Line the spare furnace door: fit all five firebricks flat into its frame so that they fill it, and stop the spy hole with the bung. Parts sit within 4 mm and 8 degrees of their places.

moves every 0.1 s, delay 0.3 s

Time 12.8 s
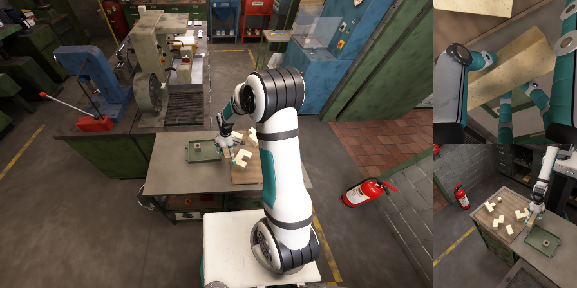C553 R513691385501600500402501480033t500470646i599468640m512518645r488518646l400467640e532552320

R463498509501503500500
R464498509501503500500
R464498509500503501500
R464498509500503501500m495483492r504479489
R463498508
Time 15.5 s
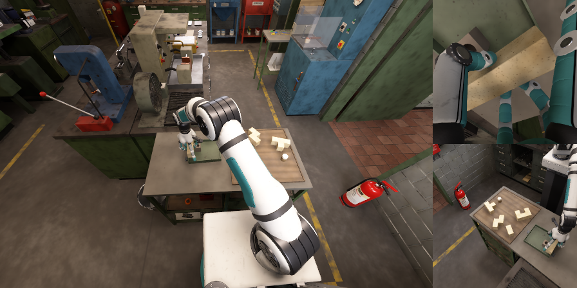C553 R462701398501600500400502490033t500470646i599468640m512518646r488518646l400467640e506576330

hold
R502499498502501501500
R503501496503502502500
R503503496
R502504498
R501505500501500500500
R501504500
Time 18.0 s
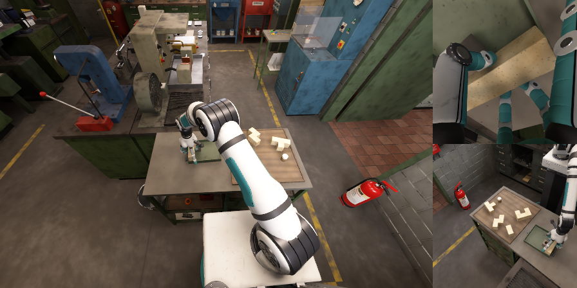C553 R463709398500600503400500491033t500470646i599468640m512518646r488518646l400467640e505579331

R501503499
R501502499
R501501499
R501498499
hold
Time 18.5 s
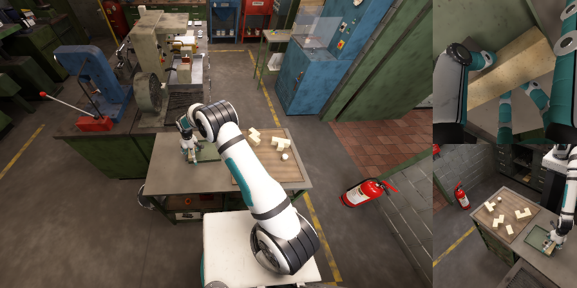C553 R463712398500600503400500491033t500470646i599468640m513518646r488518646l400467640e505581332

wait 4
R501499499t500521489m498488495r502483492
Rt500508497m500495499r501493498
Rt500499500m501500500r499500500l500499500
Rm501501500r499500500l500499500
Rr499501500l500501500
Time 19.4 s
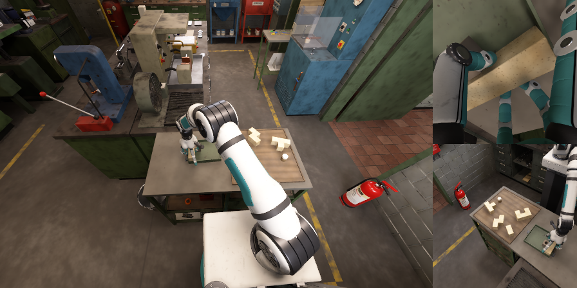C553 R463712398500600503400500491033t500470646i599468640m513518646r488518646l400467640e504581332

Rt500501499m501501500r499501500l500501500
Rt500499499m502503500r497503500
Rt500494500i504499497m506508501r494507500l496499497
Rt500492500i508497493m510512501r491511500l492497494
Rt500494501m510512501r494508500l490497492
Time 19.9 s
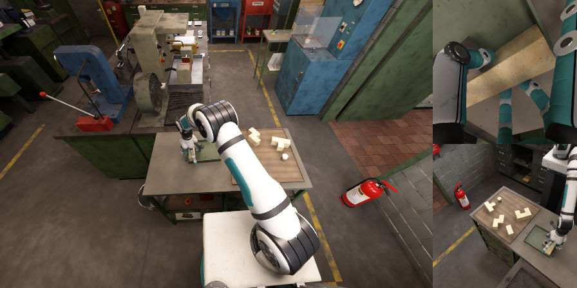C553 R463712398500600503400500491037t500467646i599468640m513519646r487519647l400467640e504581332

Rt500499500i506498495m505506500l492497493
R502498499t500502500i510497492m500501500r499501500
Rt500503500i511496491m498498500l496499496
R501498499t500503500i509497492
Rt500503500i504499496
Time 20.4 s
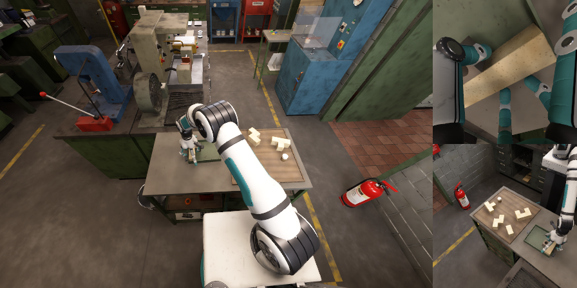C553 R463712398500600504400500491061t500459647i603467638m523531646r479529646l392465633e504581332

hold
Ri501500499
R501498499
R501494499
R502488499
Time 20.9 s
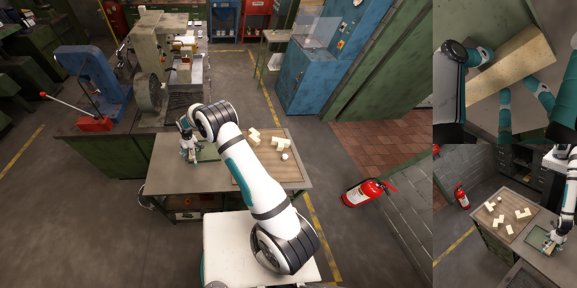C553 R463712398500600504400500491056t500464646i612464630m521529646r479529646l392465633e504581332

R501479499
R501471500
R505463501
R512460501
R523467505500501501500
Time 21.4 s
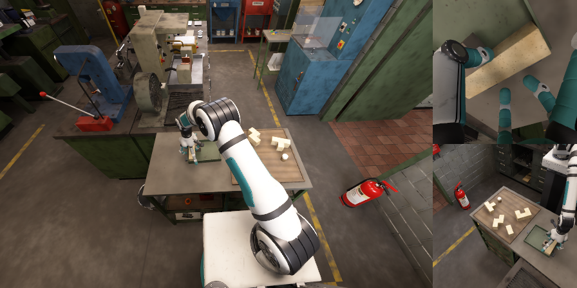C553 R463708398500600504400500491056t500464646i613464629m521529646r479529646l392465633e505578330

R534479508499503500500t500499500m501500500
R541490511499503500500
R543496513499503500500t500498500m501502500r499501500
R544498512500503500500
R544499511500504500500m501502500
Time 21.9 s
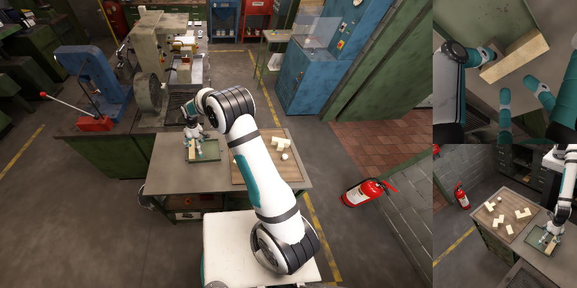C553 R474691401500600503400500494056t500464646i613464629m521529646r479529646l392465633e513567327

R544499511500504500500t500499500r498502500
R545500512499503499500t500498500m501501500
R544499512499503499500t500498500m501502500r498502500
R544499512500503500500m501501500r499501500
R544499511500503500500t500498500m502502500r499502500
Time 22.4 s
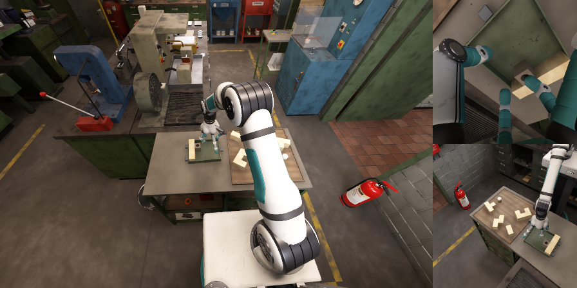C553 R495690407499600503400499500060t500462646i613464629m522531647r478531647l392465633e523564330

R544499510500503500500m501501500
R543499511500503500500t500497500m502502500r499502500
R543499512500504500500t500499500m501501500
R544500512500504499500t500498500m502502500r498502500
R544499511500503499500m501501500r499501500
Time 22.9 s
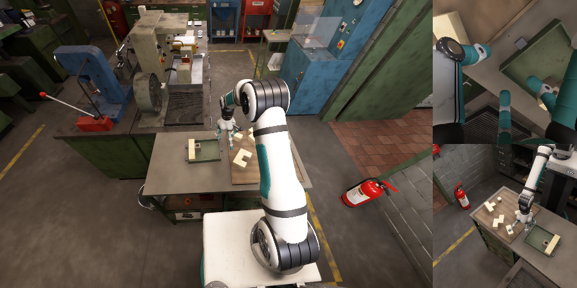C553 R520690414499600501400499506066t500459646i613464629m524533647r476533647l392465633e534565334

R544499511500503500500t500497500m502502500r498502500
R544498512500503500500m501502500
R544499512500503500500
R543500512500502500500
R539499510
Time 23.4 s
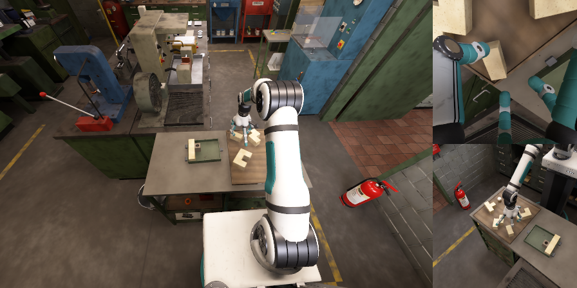C553 R541690420499600501401499511072t500456646i613464629m526535647r474535647l392465633e545568337

R534499508
R525498506
R516499503
R508499501
hold
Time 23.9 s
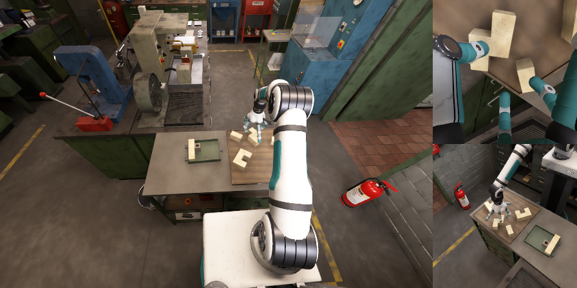C553 R564690427499600501401499514075t500454646i613464629m527537647r473537647l392465633e555573340

hold
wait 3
R500499499
R499499499
hold
hold
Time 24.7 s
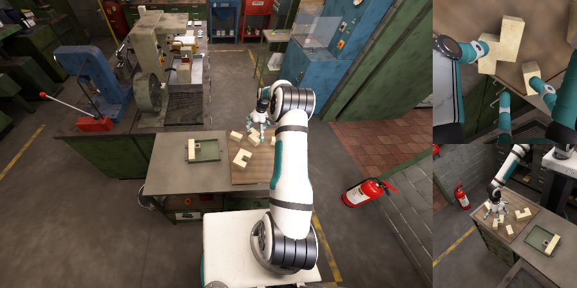C553 R566690428499600501401499514075t500454646i613464629m527537647r473537647l392465633e557574340

hold
R501501499
R501504499r501500500l496499496
R501509499t500501500
R501513498m499499500r501499500
R501516498499500500500t500503499i499500501m498497499r502497499
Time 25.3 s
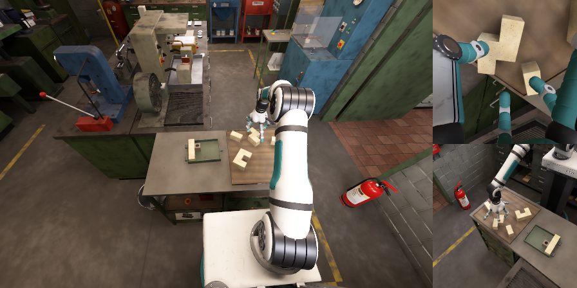C553 R566691428499600501401499514075t500454646i613464629m527537647r473537647l392465633e557575341

R501517498t500501500i500499500m500499500r500499500
R500519499l494498494
R500519499m500501500l496498496
R501518499i500501500
R501517498l497499497
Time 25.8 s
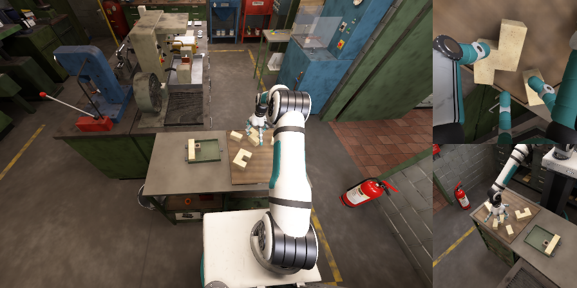C553 R566699427499600500401500514071t500456646i613463629m526535646r475535646l392465633e557579343

R500517498t500501500m500499500l496499496
R500514499i502499498
R500510499
R500506499
Ri501499499
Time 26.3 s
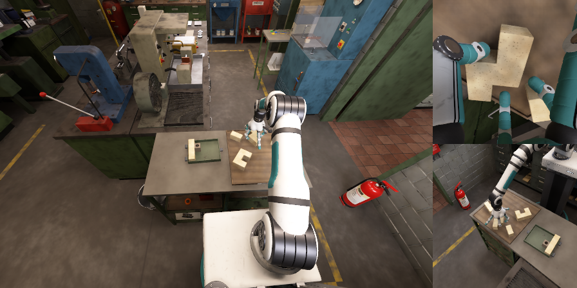C553 R566709427499600500401499514071t500457646i611465631m526535646r474535647l390464632e557585346

hold
hold
R501499499500499499500t500503500m498498500r502497500l497499497
Rt500504500m497497500r503496500
R500499499500500500500t500504500m497497500r503496500
Rt500504500m497497500r503496500
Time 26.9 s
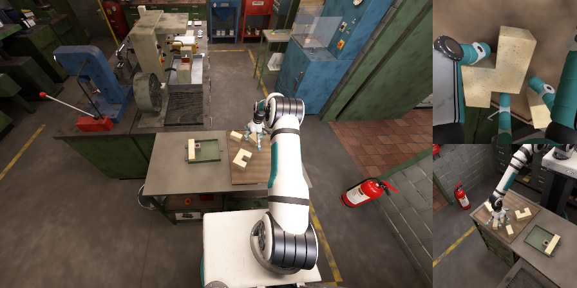C553 R566712427500600500401500514071t500457646i613463629m526535646r474535647l390464632e557587346

Rt500504500m498496500r503496500
Rt500504500m498496500r503496500
Rt500504500m498496500r503496500
Rt500504500m497497500r503496500
Rt500504500m497497500r503496500
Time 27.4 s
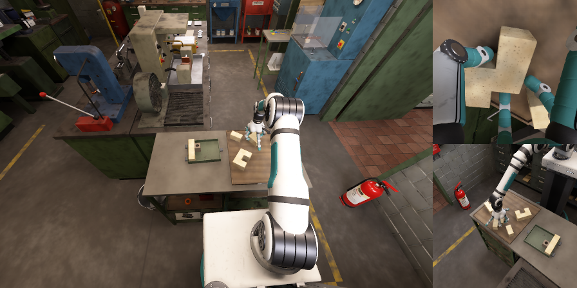C553 R566712427500600500401500514057t500464646i613463629m522530646r479529647l390464632e557587346

Rt500504500m497497500r503496500
Rt500499500m498496500r503496500
Rt500504499m498497499r503497499
Rt500514494i498501502m493491495r507490494l500500499
Rt500523489i495502505m489485491r511485490l503501503
Rt500524487i493503506m487483490r513483489l505502504
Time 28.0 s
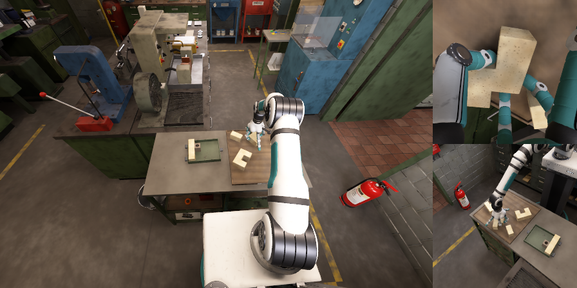C553 R566712427500600500401500514046t500468647i613463629m519526647r482524647l390464632e557587346

Ri493502506r513483490l505502504
Ri494502505l505502504
Rt500522489i494502505l506502504
Rl506502504
hold
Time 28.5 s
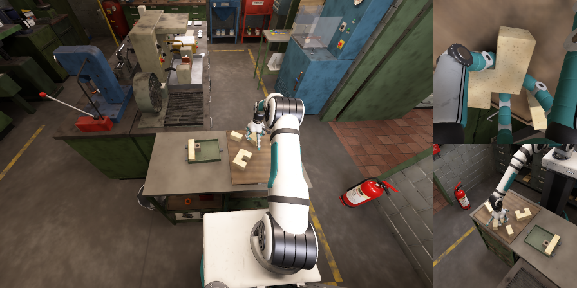C553 R566712427500600500401500514042t500471645i606465635m518524646r483523646l395466636e557587346

Rm487484491l504501503
R500496499
R500492499
R501484499l497499498
R501476500
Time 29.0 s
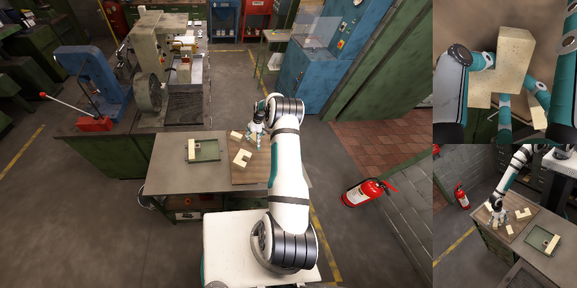C553 R566712427500600500401500514042t500471645i600467640m518524646r483523646l402468641e557587346

R499468499
R496464498
R488468496500501500500
R477478493500504500500
R468488491500506500500m486484490r514482489
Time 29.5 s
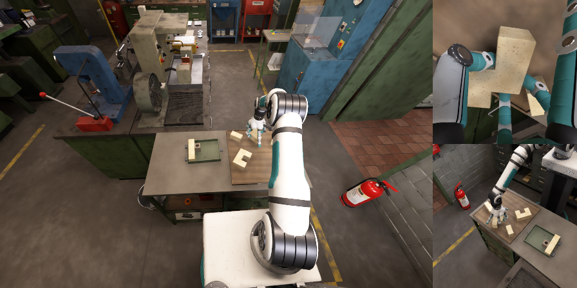C553 R566703427500600500401500514042t500471645i600467640m518524646r483523646l401468641e557582344

R464495490500508500500
R463498489500509500500
R463499488500510500500
R463498489500510500500
R463498489500510500500
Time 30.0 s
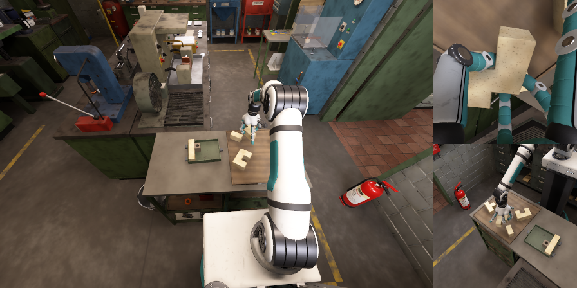C553 R553693424500600500402500522042t500471645i600467640m518524646r483523646l400468640e550572340

R464498489500509501500
R464498489500509501500
R464498490500510500500
R464498489500510500500
R464498489500509501500
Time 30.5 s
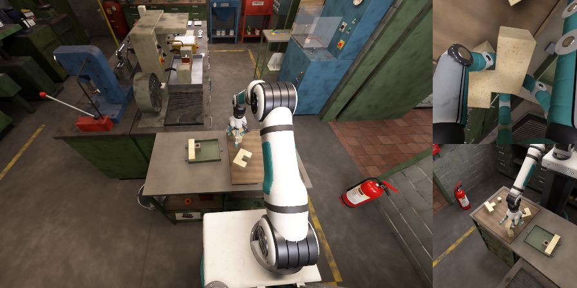C553 R533693418500600500408500539042t500472645i600467640m518524646r483523646l400468640e541569337

R465498490500509501500
R465498490500510500500
R464498490500510500500m485485490r514483489
R464501491500508500500
R467506491500505500500
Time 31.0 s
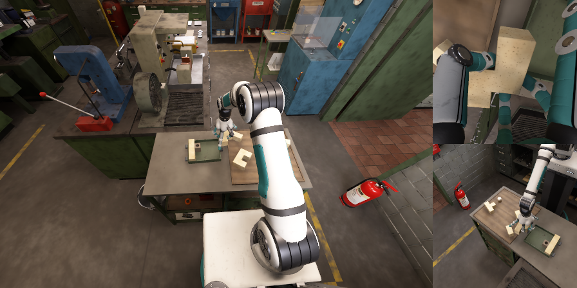C553 R515693414500600500416500554042t500472645i600467640m518524646r483523646l400468640e532568335

R475513492
R487520495
R497521498
R501515499
R502507499
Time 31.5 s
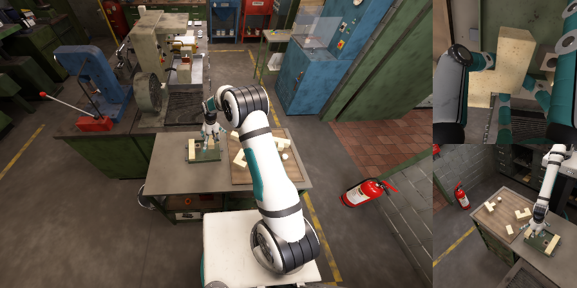C553 R495696409501600500424501565042t500472645i600467640m517524646r483523646l400468640e523570334

R501502499
R501499499
hold
hold
hold
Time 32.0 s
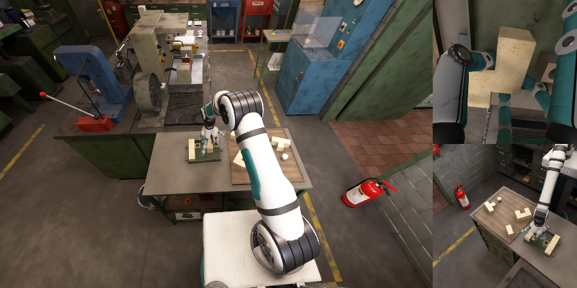C553 R494704409500600500424501565042t500472645i600467640m517524646r483523646l400468640e521575336

hold
hold
R502498499
hold
Rt500521489r516483488
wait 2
R501499499501500500500
R501501498502499500500
R501503497
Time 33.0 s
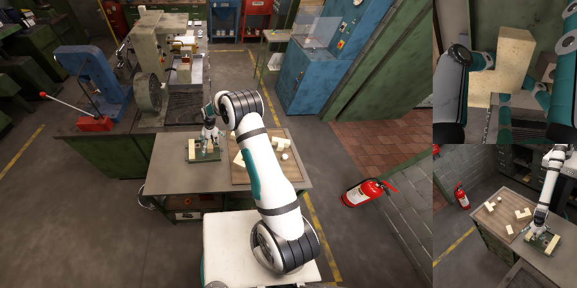C553 R494704409500600500424500565042t500472645i600467640m517524646r483523646l400468640e521575336

R501504498
R501504499
R501504499
R501504499
R501504499
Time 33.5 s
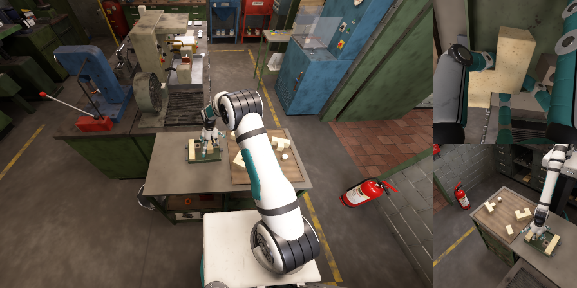C553 R494706408500600501423499564042t500472645i600467640m517524646r483523646l400468640e521575336

R501503499
R501503499
R502503500
R502504500
R501504499
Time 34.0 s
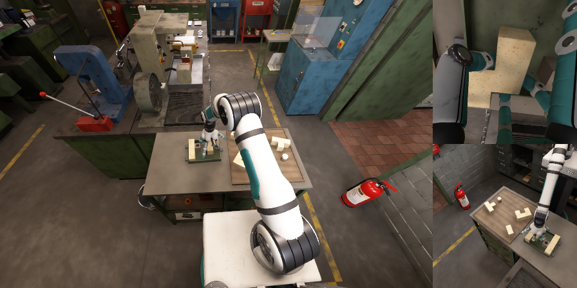C553 R494709408500600501423500564042t500472645i600467640m517524646r483523646l400468640e521577337

R501503499
R501502499501500500500
R501502499
R501501499
hold
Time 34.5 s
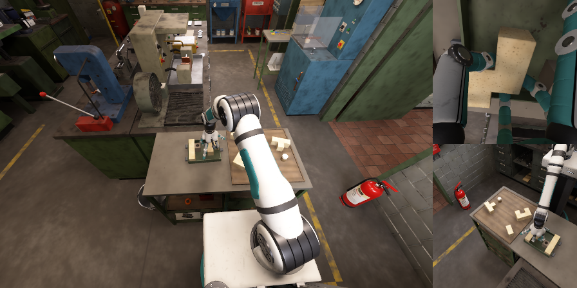C553 R494712408500600501423500564042t500472645i600467640m517524646r483523646l400468640e520579338

R501498499
hold
Rm484485490
hold
hold
hold
R502499499
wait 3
R501499500t500511496m492492496r509491495
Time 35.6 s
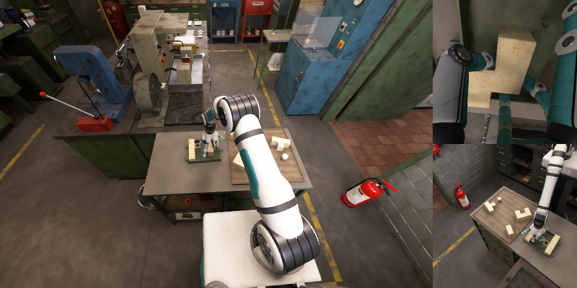C553 R495713409500600502423499564042t500472645i600467640m517525646r483523646l400468640e520579338

Rt500499500m500499500r500499500
Rm500501500r500501500
R501500499m500501500r500501500
Rt500500499r500501500
Rt500499500m500501500
Rt500495500i501500499m503504500r497504500
Rt500490501i506498495m505508500r494509500l494498495
Rt500490501i509497492m505506500r495507500l491497493
Rt500495501i509497493m503503501l493498495
Rt500499500i507498494m501500500
Rt500501500i505498496l496499496
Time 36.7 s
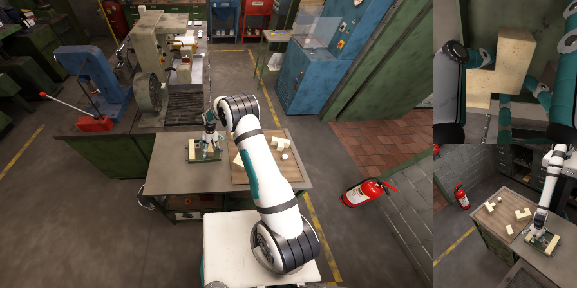C553 R495713409500600502423499564055t500464646i601467639m521529646r479528647l400467640e520579339

Rl495498495
Ri503499497l494498495
hold
hold
R501494499
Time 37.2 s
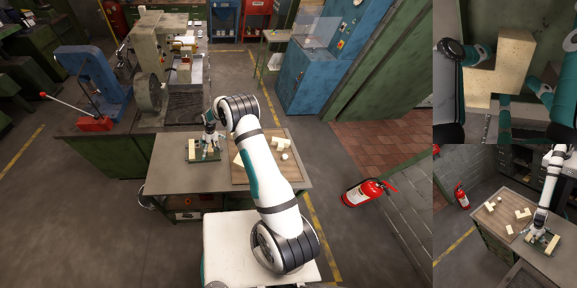C553 R495713409500600502423499564064t500460646i610464632m524532646r476533647l393465634e520579339

R501487499
R501478499
R502470499
R505463500500501500500
R512461500499503500500
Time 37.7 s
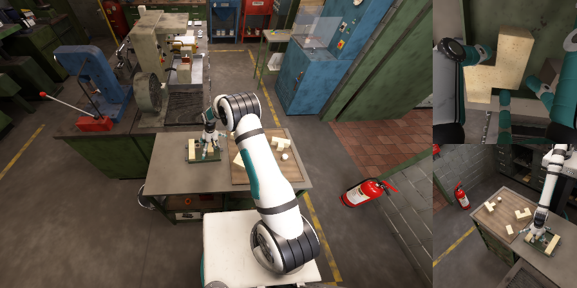C553 R495711409500600502423499564064t500460646i611464631m523532646r476533647l387463629e521578338

R525468500499507500500
R537479501500511500500t500499500m500501500
R544490502500514500500
R546496502499514500500t500498500m501502500r499501500
R546498502499514500500t500497500m502503500r498503500
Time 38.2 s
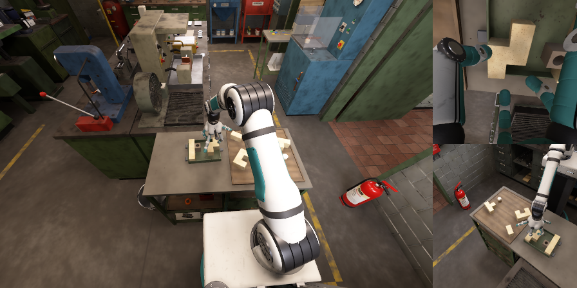C553 R502692409500600502428499570064t500460646i611464631m524532646r476533647l387463629e525567333

R545499501500514500500t500499500m501501500r499502500
R545499501500514500500t500496500m503503500r497504500
R545498502500513499500t500498500m501501500r499501500
R546498502500513499500t500495500m503504500r497503500
R546498502500514500500t500499500m501502500r499501500
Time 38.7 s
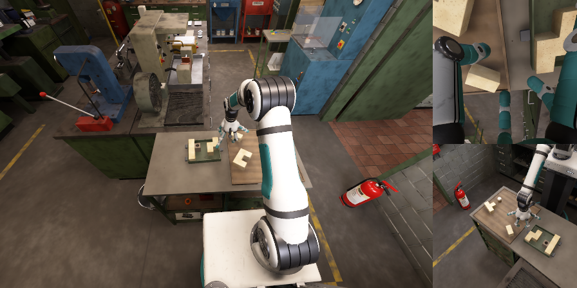C553 R526691410500600501449499586069t500457647i611464631m525534646r475535647l387463629e536563332

R546498502500514500500t500496500m503504500r498504500
R546498501500513500500t500499500m501501500r499502500
R545499501500513500500t500496500m503504500r497504500
R545499501500514500500t500499500m501501500r499501500
R545499501500514500500t500495500m503504500r497503500
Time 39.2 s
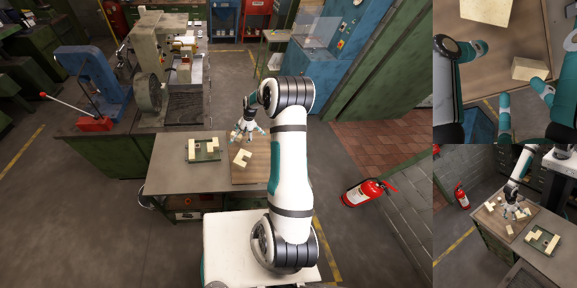C553 R550690412501600500473500596079t500452647i611464631m528538646r472538647l387463629e548562333

R545498502500514500500t500498500m501501500r499501500
R544498501500514500500t500495500m502504500r497504500
R544498501500513500500t500499500m501501500r499502500
R544498501500513499500t500496500m503504500r497504500
R545498501500513499500t500493500m504506500r496506500
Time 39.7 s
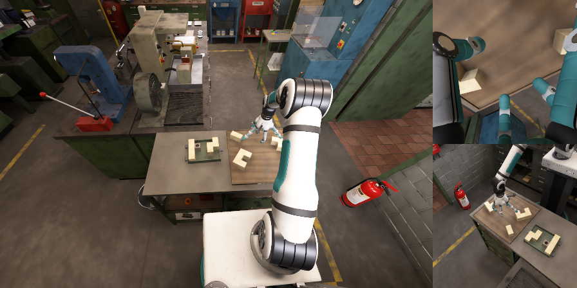C553 R574690413500600500498500600087t500448647i611464631m530541646r470541647l387463629e559564333

R545499501500513500500t500491500m506508500r495508500
R544499502500512500500t500493500m504506500
R539499501500507500500
R533499501
R524499500
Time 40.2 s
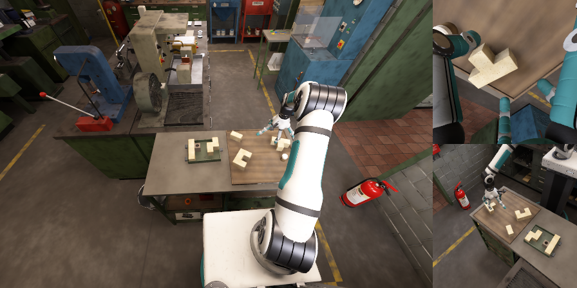C553 R598690414500600500523500597105t500439647i611464631m536549647r465549647l387463629e570569334

R515498500
hold
R501499499
R499499499
hold
